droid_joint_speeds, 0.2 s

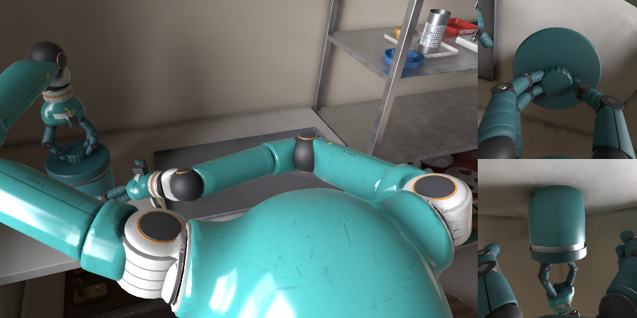R joints 106 7 -77 93 11 -58 -14, 457 339 922, 58 74 -35, -79 62 0, 126, tips 0 -94 132, 12 95 133, -12 95 133. L joints 113 92 -72 88 -76 99 137, 520 418 983, 0 -1 -100, -39 92 -1, 37, tips 0 27 145, 12 -27 146, -12 -27 146. Torso joints 383. Base. Camera -294 200 1534, 78 -18 -60, -21 -98 2

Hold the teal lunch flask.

[0.01, -0.22, -0.01, -0.54, -0.01, 0.32, -0.05, 0.00, 0.000, 0.019, 0.014, 0.000, -0.013, 0.010, 0.000, -0.013, 0.010, 0.00, 0.00, 0.00, 0.00, 0.00, 0.00, 0.00, 0.82, 0.000, 0.000, 0.000, 0.000, 0.000, 0.000, 0.000, 0.000, 0.000, 0.000, 0.000, 0.000, 0.00]
